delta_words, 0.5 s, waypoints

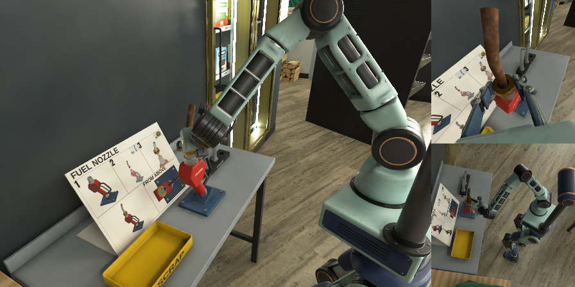R -81 437 799, -24 58 78, 95 0 30, 53. Camera 720, 0 47 88, 100 0 0

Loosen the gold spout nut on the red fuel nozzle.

R right 4 away 4 ccw 41 close 14
